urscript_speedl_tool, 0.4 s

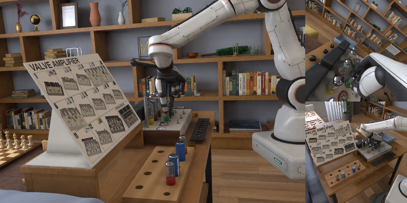R 41 279 1237, -2 100 3, 30 -3 95, 11, tips 21 48 176, 35 83 178, 9 78 177, -14 61 79, -32 60 72. Base. Camera 1178, -1 20 98, 100 6 0

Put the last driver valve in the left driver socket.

speedl(in_tool([0.000, 0.000, 0.016, 0.00, 0.00, 0.00]), a=5)
rq_move(255)
set_thumb([0.000, 0.000, 0.000])
set_index([0.000, 0.000, 0.000])
set_middle([0.000, 0.000, 0.000])
set_ring([0.000, 0.000, 0.000])
set_little([0.000, 0.000, 0.000])
set_base([0.000, 0.000, 0.000])
